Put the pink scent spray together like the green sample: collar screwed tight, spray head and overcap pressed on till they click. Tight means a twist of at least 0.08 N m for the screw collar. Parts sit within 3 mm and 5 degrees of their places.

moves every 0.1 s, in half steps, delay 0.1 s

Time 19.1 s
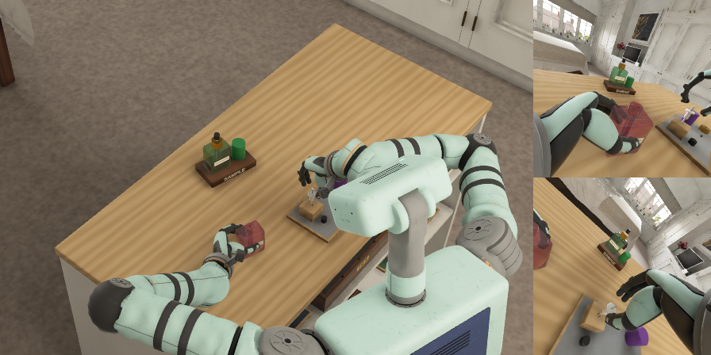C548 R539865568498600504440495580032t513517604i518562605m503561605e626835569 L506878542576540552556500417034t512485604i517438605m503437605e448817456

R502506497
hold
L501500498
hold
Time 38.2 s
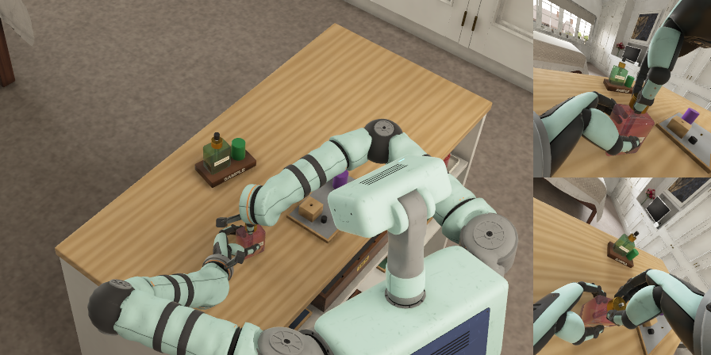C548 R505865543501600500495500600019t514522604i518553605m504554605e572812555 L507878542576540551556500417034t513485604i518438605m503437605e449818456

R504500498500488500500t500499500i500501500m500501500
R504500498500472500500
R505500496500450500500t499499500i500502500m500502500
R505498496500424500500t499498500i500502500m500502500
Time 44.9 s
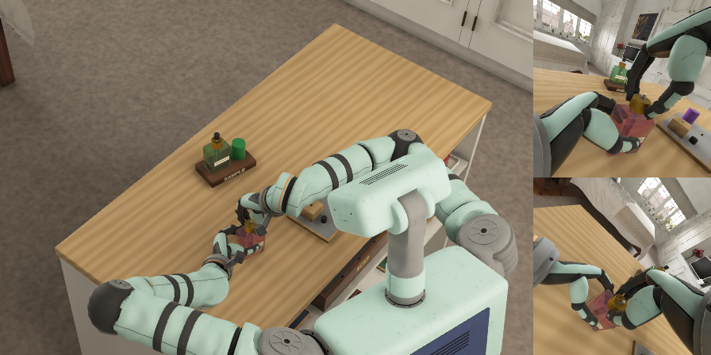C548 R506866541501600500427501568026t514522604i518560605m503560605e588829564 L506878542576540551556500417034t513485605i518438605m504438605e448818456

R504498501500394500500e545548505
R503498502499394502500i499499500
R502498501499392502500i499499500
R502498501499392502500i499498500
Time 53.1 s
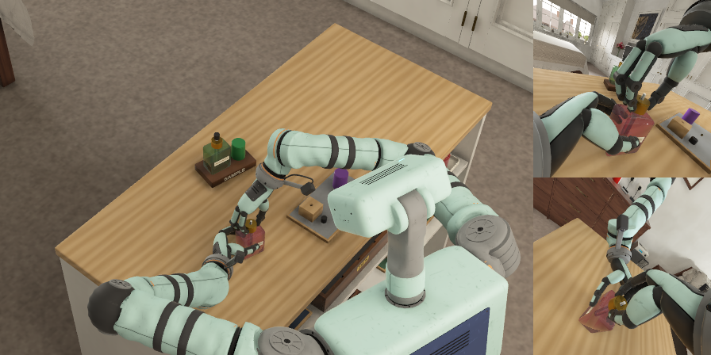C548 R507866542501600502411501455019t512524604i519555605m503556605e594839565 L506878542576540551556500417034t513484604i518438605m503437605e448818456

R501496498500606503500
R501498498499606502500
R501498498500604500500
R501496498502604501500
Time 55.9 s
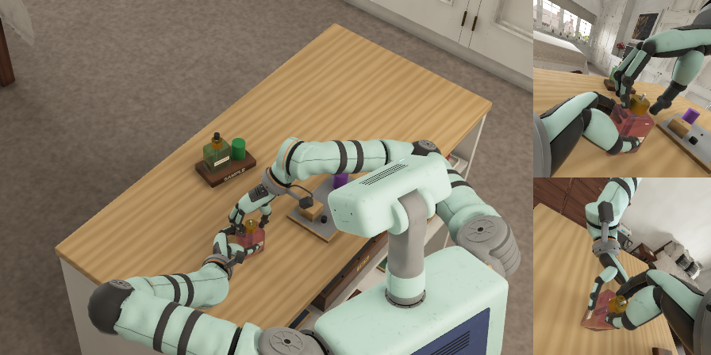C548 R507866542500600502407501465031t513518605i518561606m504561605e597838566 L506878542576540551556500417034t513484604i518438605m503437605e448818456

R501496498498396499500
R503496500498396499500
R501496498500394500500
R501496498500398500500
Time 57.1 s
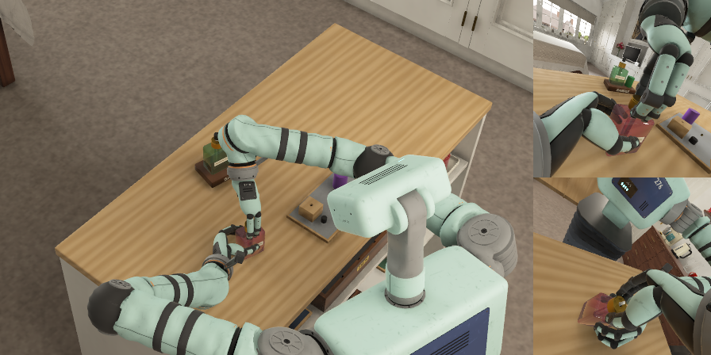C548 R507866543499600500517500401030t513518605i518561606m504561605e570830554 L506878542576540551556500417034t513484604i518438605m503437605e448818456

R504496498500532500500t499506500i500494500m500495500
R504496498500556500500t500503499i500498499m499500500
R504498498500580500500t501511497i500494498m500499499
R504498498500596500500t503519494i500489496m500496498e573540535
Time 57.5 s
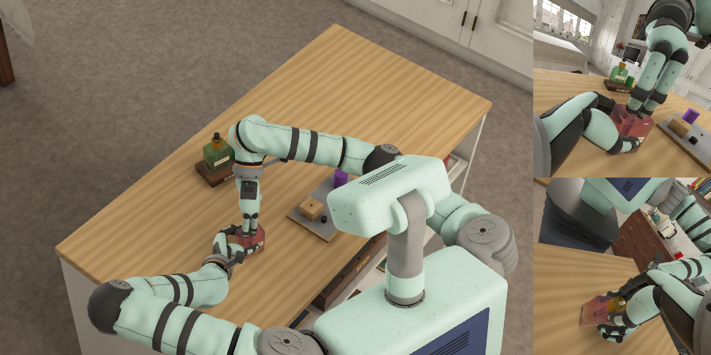C548 R507866542500600501485501401023t512521605i518556605m503556605e576833557 L506878542576540551556500417034t513484604i518438605m503437605e448818456

R504498498500602503500t503522493i499487496m500495498
R503496500500604503500t504522493i499486496m500494498
R501496498499604502500t504521493
R502496497499604502500i499485495e542492517
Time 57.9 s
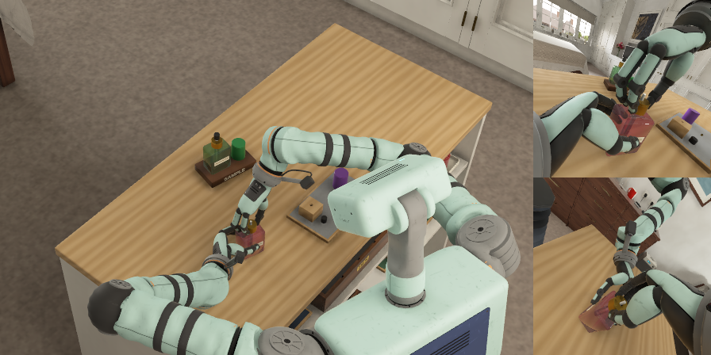C548 R507866542500600502414501449019t512524604i518555605m503556605e595838566 L506878542576540551556500417034t513484604i518438605m503437605e448818456

R502496497499604502500
R501498498500602503500
R501496498500602503500t504519494i499486495
R501496498500604500500t503518494
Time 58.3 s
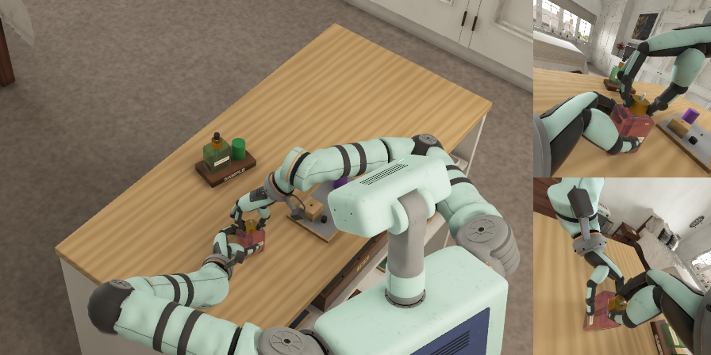C548 R506866542500600501403500525019t512524604i518555605m503556605e596832567 L506878542576540551556500417034t513484604i518438605m503437605e448818456

R501498498500604500500t503517494e441462483
R501498498503604500500t503517495i500487496
R501496498503604500500
R501496498503600500500t503518494i499486495
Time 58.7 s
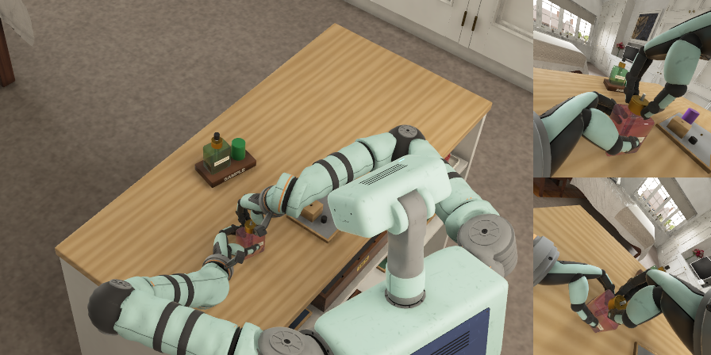C548 R506866542500600500441500581019t513524604i518556605m503556605e586825564 L507878542576540551556500417034t513484604i518438605m503437605e448818456

R503496500503582500500
R503496500501558498500
R503496500501532498500
Lt501476493i499514497m501510497
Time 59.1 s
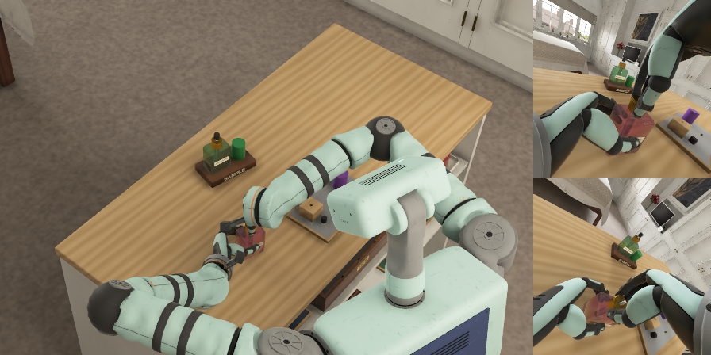C548 R505866542500600500492500600019t514524604i518556605m503555605e573811556 L506878542576540551556500417034t513484604i518438605m503437605e448818456

Rt502520493i499484495
Rt502518494i499486495
R503496500t501514496i500489497m501496499
R503496500500496500500t500505499i500496499m500499500
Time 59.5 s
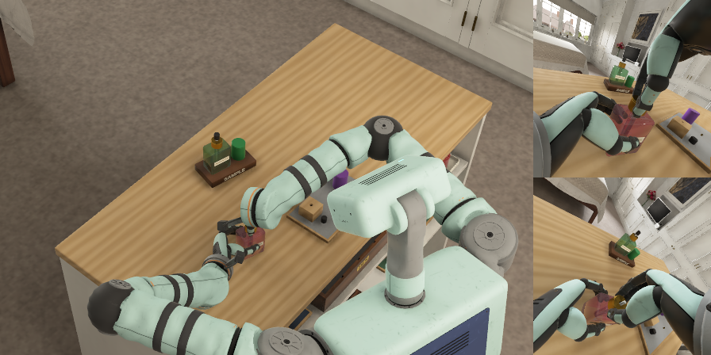C548 R505866542501600501494499600019t514524604i517556605m503555605e572810555 L506878542576540551556500417034t513485604i518438605m504437605e448818456

R503496500500490500500t500499500i500501500m500501500
R503496500500474500500t500499500m500501500
R503498500500454500500t500498500i500502500m500502500e533550529
R504498498500428500500t500498500i500502500m500502500
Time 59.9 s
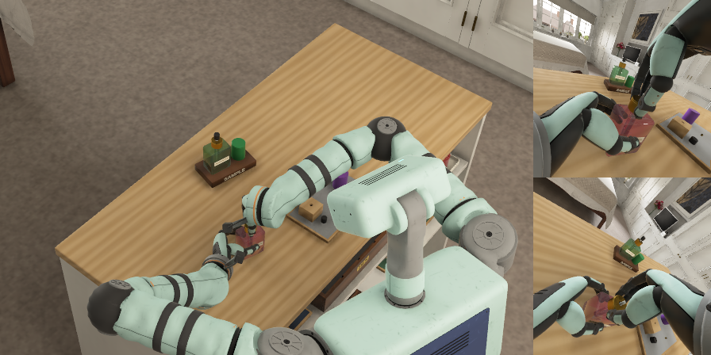C548 R505866542501600501479499598023t514522605i518558605m503557605e574812557 L506878542576540551556500417034t513484604i518438605m504437605e448818456

R506498499500406500500t500496500i500503500m500504500
R506498499500396500500t500497500
R504498501500394500500m500501500
R503498500499394502500t499499500
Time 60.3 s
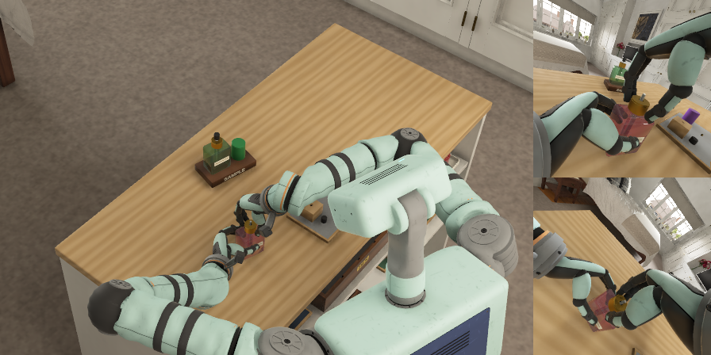C548 R506866541502600502414501552030t514519605i518561606m503561605e591830566 L506878542576540552556500417034t513484604i518438605m504437605e448818456

R503498500499394502500t499499500m501500500
R503498500499396502500m500501500e528536503
R502496501497396500500m500501500
R502496501497394500500
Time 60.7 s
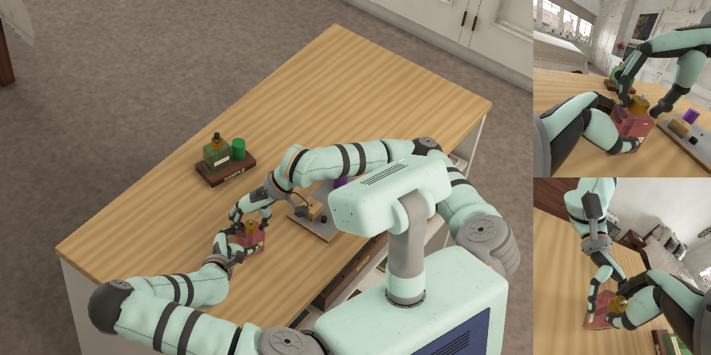C548 R507866542501600502403501475030t513518605i518561606m503561605e598837566 L506878542576540552556500417034t513484604i518438605m504437605e448818456

R502496501497394500500e460516481
R501498498498396499500
R501498498500396500500
R501496498500396500500
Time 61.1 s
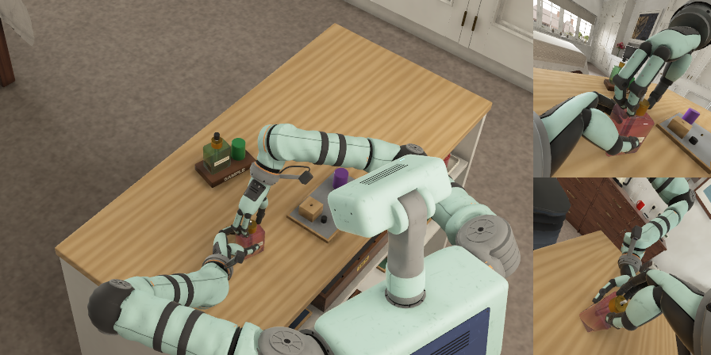C548 R507867542499600501451500413031t513518605i518561606m503561605e586838562 L506878542576540551556500417034t513484604i518438605m504437605e448818456

R502496497500398500500
R501496498501416498500
R503496500501440498500
R503496500501468498500
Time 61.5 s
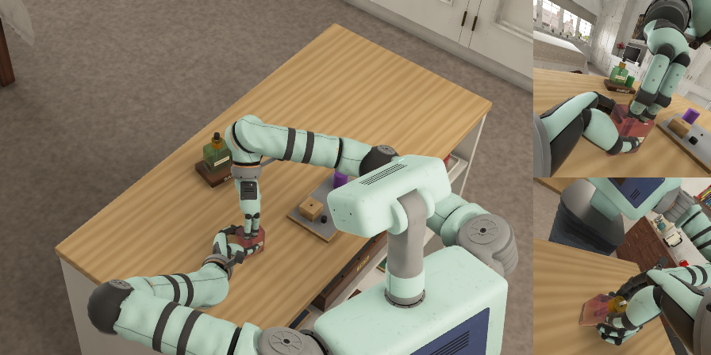C548 R507867543499600499508500400031t513518605i518561606m503561605e574832556 L506878542576540551556500417034t513484604i518438606m504437605e448818456

hold
hold
hold
R504496498500504500500t500505500i500494500m500495500
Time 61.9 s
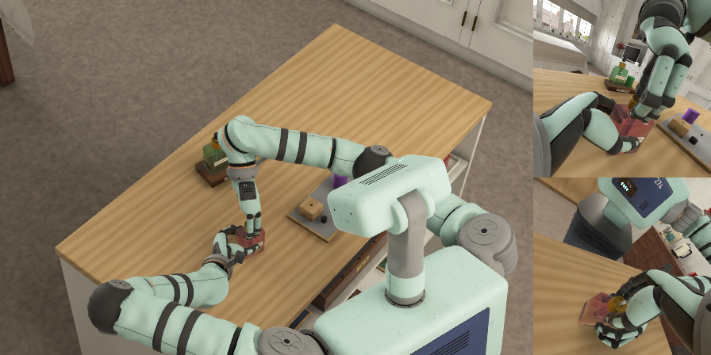C548 R507866543499600500517500401031t513518605i518561606m503561605e570830554 L506878542576540551556500417034t513484604i518438606m504437605e448818456

R504498498500510500500
R504498498502532501500t500505500i500494500m500495500
R503496500502558501500t500502500i500498500m501500500
R506498499500580500500t501510497i500494498m500499499
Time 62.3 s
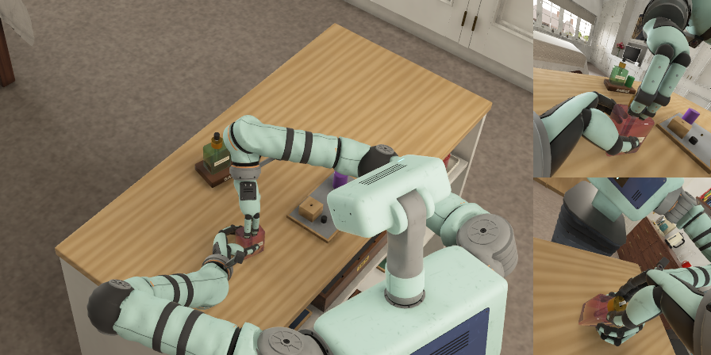C548 R507866542499600501499501400023t513521605i518556606m503556605e573832556 L506878542576540551556500417034t513484604i518438606m504437605e448818456

R504498498499596502500t502518494i499489496m500496498
R503498500499602502500t503521493i499487495m500494498
R503496500499602502500
R501496498499602502500i500485495m500494498e555506522
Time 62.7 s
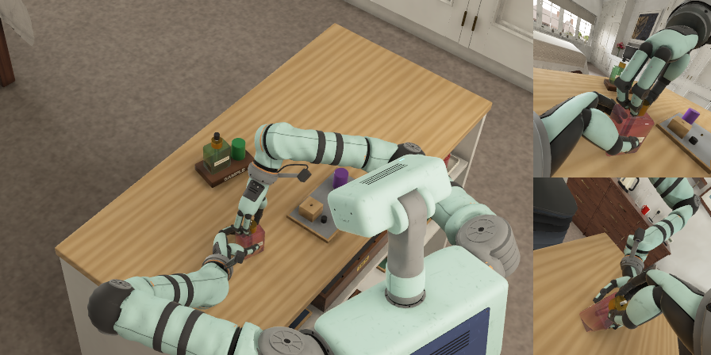C548 R507867542500600502426501433019t513524604i517555605m503556604e592838565 L506878542576540551556500417034t512484604i518438606m504437605e448818456

R501496498499604502500
R501496498500602503500t502520493
R502496497500602503500m501494498e502476504
R502496497499604502500
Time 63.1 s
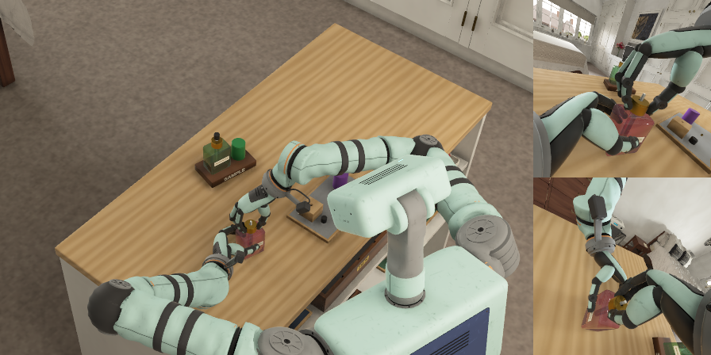C548 R506867542501600502400501495019t513524604i519555605m503556604e598835567 L506878542576540551556500417034t513484604i518438606m504437605e448818456

R501496498499604502500
R501496498500602500500
R501496498501604498500
R501498498501604498500
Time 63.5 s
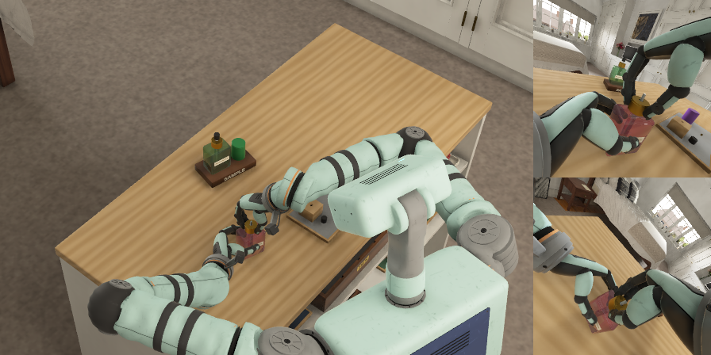C548 R506867542500600500426500568019t512524604i519555605m504556605e590827566 L507878542576540551556500417034t512484604i518438606m504437605e448818456

R503496500503600500500t504519494
R503496500503582500500
R503496500501558498500 Lt503476493
R503494500501532498500
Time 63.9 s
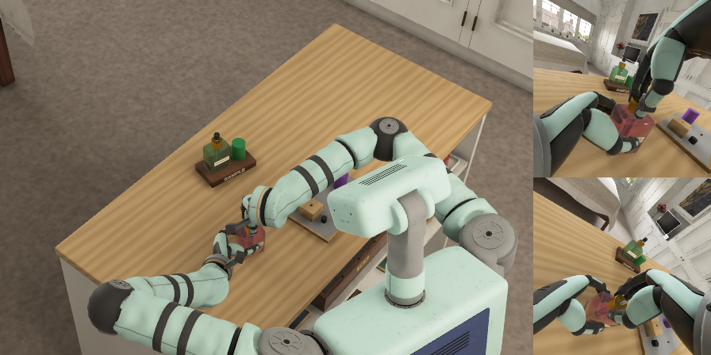C548 R505867542500600500489500599019t513524604i519555605m504556605e573811556 L506878542576540551556500417034t513484604i518438606m504437605e448818456

hold
hold
hold
hold
R504496498500496500500t502515496i498489497m500495499
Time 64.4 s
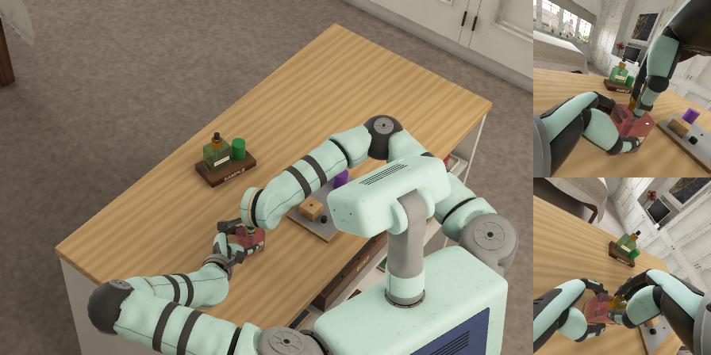C548 R505867542501600501494499600019t513524604i519555605m504556605e572809555 L506878542576540551556500417034t513484604i518438606m504437605e448818456

R504496498500490500500t501505499i499496499m500498500
R503496500500474500500t500499500i500501500m500501500e519532518
R503498500500454500500t500499500
R506498499498426499500t499498500i501501500m500502500
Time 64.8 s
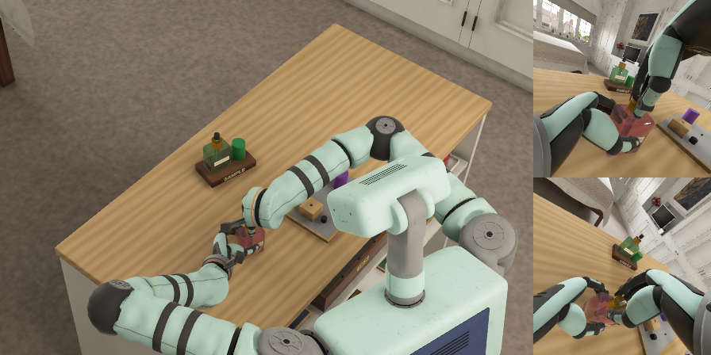C548 R505867542501600501483499599021t514523604i519556606m504556605e574812557 L506878542576540551556500417034t513484604i518438606m504437605e448818456

R506498499498404499500t499498500i500502500m500503500
R506498499500396500500t499496500i500503500m500504500
R503498500499394502500i500502499
R503498500499392502500t500498500m500500499
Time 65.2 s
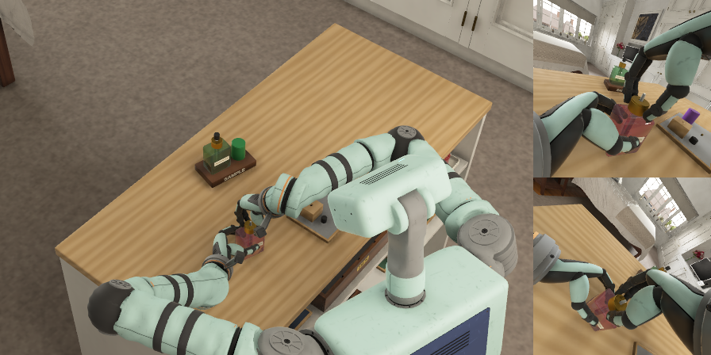C548 R506867541502600501426501567026t513520604i519559606m503560605e588827565 L506878542576540552556500417034t513484604i518438606m504437605e448818456

R503498500499392502500t500499500i499501500m500499500
R503496500499392502500t500499500m500500501
R504496501499394502500e503530495
R502498501497394500500i499500500m500501500
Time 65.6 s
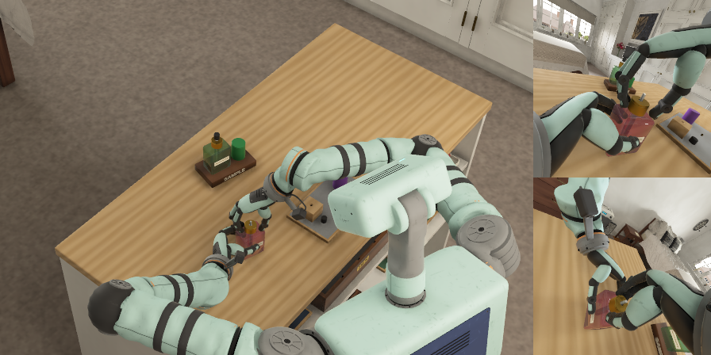C548 R507867542501600502402501481030t513518604i519561605m503561605e598837567 L506878542576540552556500417034t513484604i518438606m504437605e448818456

R500498500497394500500
R501496498498392499500
R501496498500392500500
R501496498500392500500
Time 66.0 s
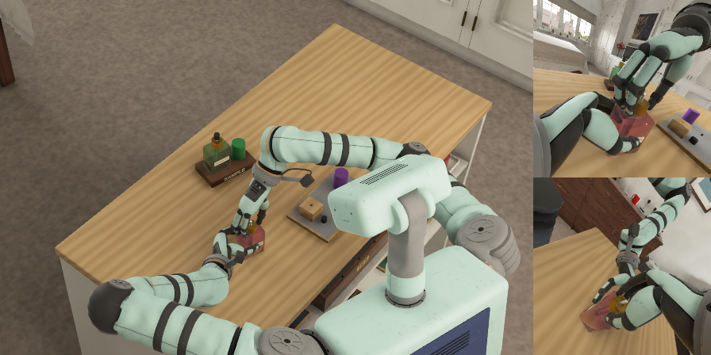C548 R507867542500600501438501421031t513518604i518561605m503561605e590837564 L506878542576540551556500417034t513484604i518438606m504437605e448818456

R502496497501398498500
R502496497501416498500
R503496500501440498500
R503496500503468500500
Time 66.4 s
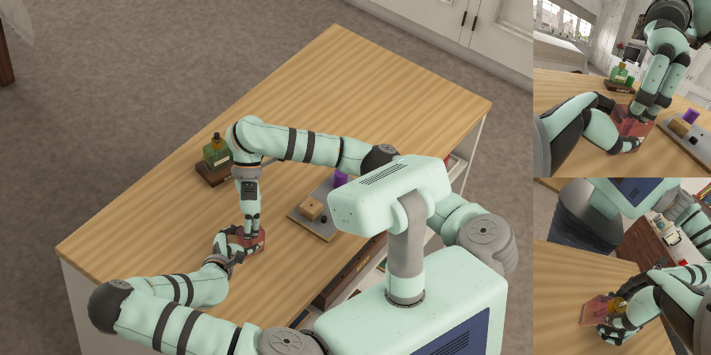C548 R507867542499600499513499401031t513518604i518561605m503561605e571830554 L506878542576540551556500417034t513484604i518438606m504437605e448818456

hold
hold
hold
R503498500500504500500t500503500i500497500m500497500
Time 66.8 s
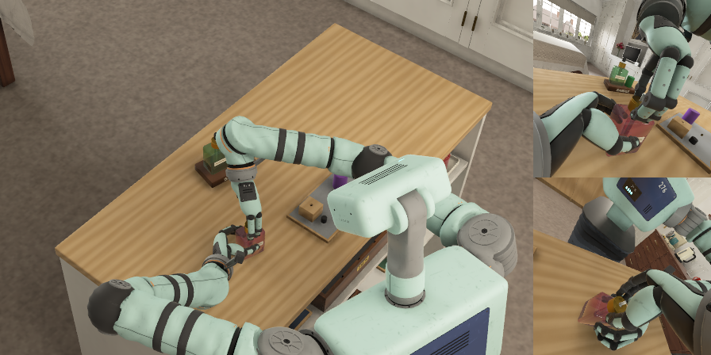C548 R507867543499600500522500402031t513518604i518561605m503561605e570829553 L506878542576540551556500417034t513484604i518438606m504437605e448818456

R503498500500510500500t500505500i500495500m500495500
R504496498500532500500
R506496499500556500500t500499500i500495500m500495500
R506498499500576500500t500503500i500499500m500500499
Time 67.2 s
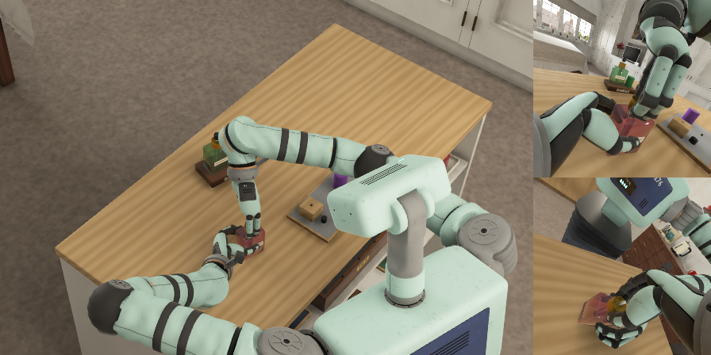C548 R507867542499600501504501400024t512520605i518557605m503557605e575832557 L506879542576540551556500417034t513484604i518438606m504437605e448818456

R503498500500590500500t501512497i500494498m500498499
R503496500499596502500t502521494i499489496m500495498
R503496500499596502500t503523492i499486495m500493498e568524529
R501496498500596503500
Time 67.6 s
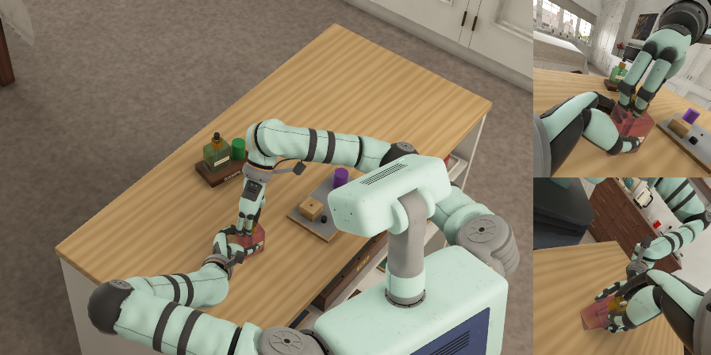C548 R507867542500600501448501415020t512523604i518555605m503556605e587836563 L506878542576540551556500417034t513484604i518438606m504437605e448818456

R501496498500596503500t503522492i499485495m501491497
R502496497499596502500
R502496497499590502500e517484507
R501496498500572503500
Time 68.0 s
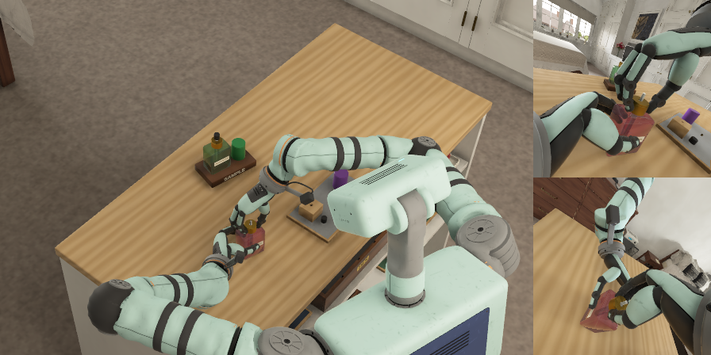C548 R507867542501600502404501472019t513524604i518555605m504556605e598835567 L506878542576540551556500417034t513484604i518438606m504437605e448818456

R503496500500554503500
R503496500500544500500
R503496500500542500500
R503496500500542500500
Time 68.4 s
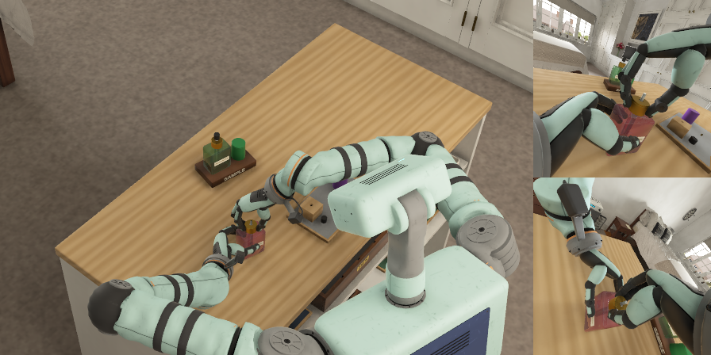C548 R506867542500600501402500522019t513524604i518555605m504556605e597831567 L506878542576540551556500417034t513484604i518438606m504437605e448818456

R501496498500542500500
R501496498500542500500
R503496500500542500500
R503496500502544501500
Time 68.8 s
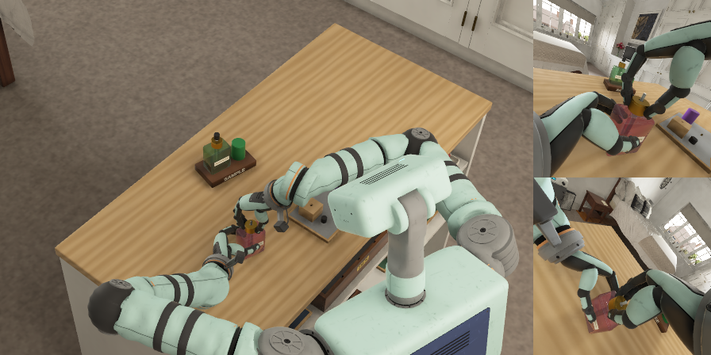C548 R506867542500600501412500548019t513524604i518555605m504556605e593829566 L506878542576540551556500417034t513484604i518438606m504437605e448818456

R501496498500544500500
R501496498500542500500
R504496498501542498500
R504496498501542498500
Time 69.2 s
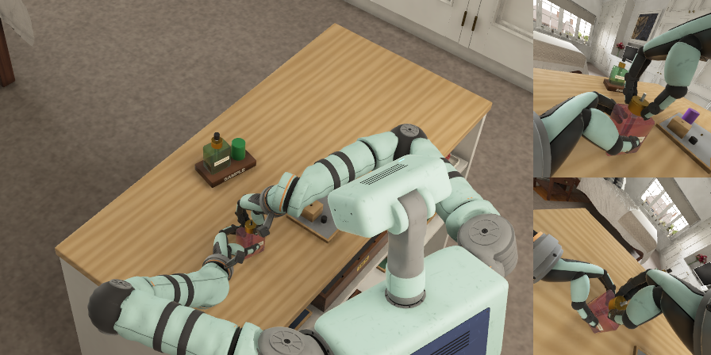C548 R506867542500600501436500577019t512524604i518555605m504556605e584822563 L506878542576540551556500417034t513484604i518438606m504437605e448818456

R503496500500540500500
R503496500500532500500 Lt501476493m500509498
R503496500500520500500
R503496500500516500500
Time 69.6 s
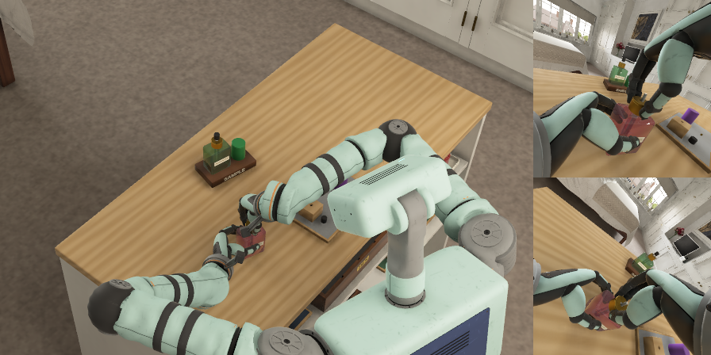C548 R506867542501600501457500590019t511524604i518555605m504556605e580818561 L507878542576540551556500417034t513484604i518438606m504437605e449818456

R503496500500498500500 L503496500500500500500
R503498500500490500500
R506496499
hold
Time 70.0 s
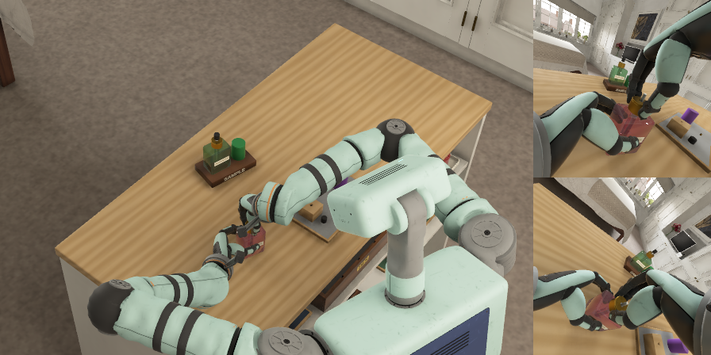C548 R505867542501600501458499591019t511524604i518554605m504556605e579817561 L507878542576540551556500417034t513484604i518437606m504437605e448818456

Rt506521492
R503498500500502500500
R503496500500508500500
R503496500500514500500
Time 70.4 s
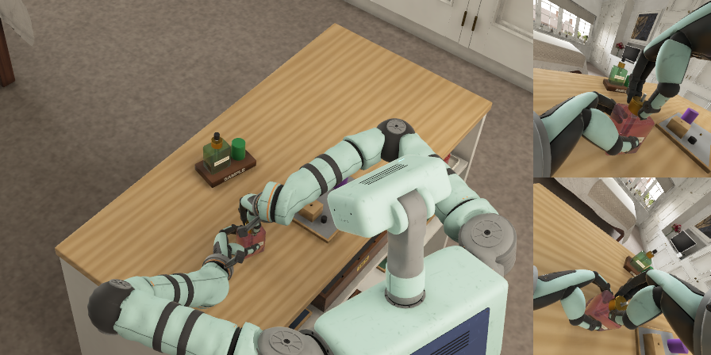C548 R506867542501600501460499592019t511523604i518554605m504556605e579816560 L507878542576540551556500417034t513484604i518437606m504437605e448818456

R504496498500516500500
R504496498500512500500
hold
R503498500500502500500
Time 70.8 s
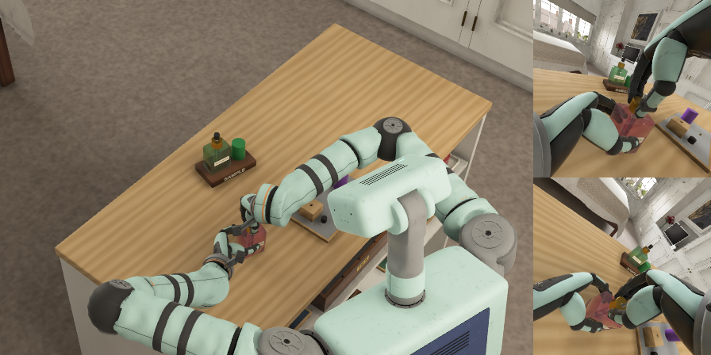C548 R505867542501600501468499595018t513524604i518553605m504556605e577814559 L507878542576540551555500417034t513484604i518438606m504437605e449818456

hold
hold
R506498499500512500500
R506498499500520500500
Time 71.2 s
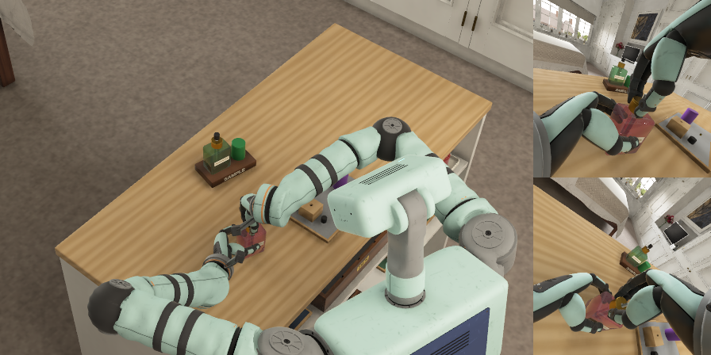C548 R505867542501600501472499596018t513524604i518553605m504556605e576813558 L507878542576540551555500417034t513484604i518437606m504437605e449818456

R504496498500514500500
Rt504520493m500489496
hold
hold
Rt502511497i500494498m500494498
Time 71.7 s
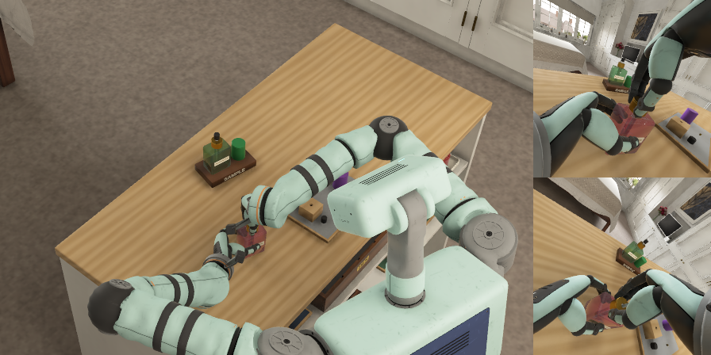C548 R505867542501600501477499597018t513524604i518553605m504556605e575812557 L507878542576540551555500417034t513484604i518438606m504437605e449818456

R504496498t500501500i500501500m501500500
Rt500499500m500501500
R504492498t500499500i499501500m500501500
R504482501t500498500i499501500m500502500
